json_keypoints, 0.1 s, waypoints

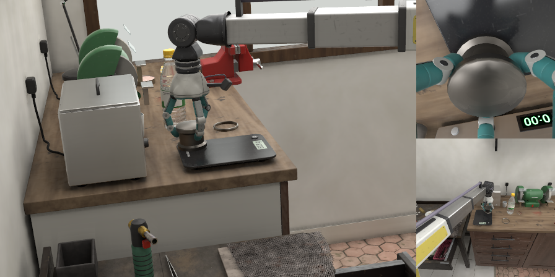R 776 286 58, 0 3 -100, 0 100 3, 53, tips 0 -33 145, 29 17 146, -31 19 146. Camera -225 1534 598, 57 -75 -33, -81 -59 -7
{"arm": {"points": [775.5, 282.4, 177.5, 775.7, 249.7, 56.5, 775.7, 322.2, 58.6], "thumb": [0.0, -32.7, 145.1], "index": [29.2, 16.9, 145.7], "middle": [-31.3, 18.7, 146.2]}}

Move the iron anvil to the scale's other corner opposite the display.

{"arm": {"points": [775.3, 282.6, 192.8, 775.8, 257.1, 72.1, 775.7, 314.7, 73.7], "thumb": [0.0, -5.1, 132.4], "index": [-7.1, -4.0, 124.3], "middle": [7.8, -4.5, 122.7]}}
